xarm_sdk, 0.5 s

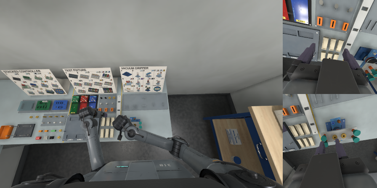R 229 117 223, 0 1 -100, 0 -100 -1, 37. L 299 350 155, 0 0 -100, 0 -100 0, 94. Base. Camera 212 -1 981, 31 -1 -95, -3 -100 0
right.set_servo_cartesian([229.2, 116.7, 223.0, -179.7, -0.2, 0.1])
right.set_gripper_position(331)
left.set_servo_cartesian([298.8, 349.8, 155.4, 179.9, -0.1, 0.0])
left.set_gripper_position(847)
base.move(0.0, 0.0, 0.0)

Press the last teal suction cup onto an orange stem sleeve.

right.set_servo_cartesian([233.5, 11.6, 256.2, -180.0, 0.1, 0.1])
right.set_gripper_position(850)
left.set_servo_cartesian([298.8, 348.9, 155.1, 179.9, -0.1, 0.0])
base.move(0.1, -0.1, 0.0)
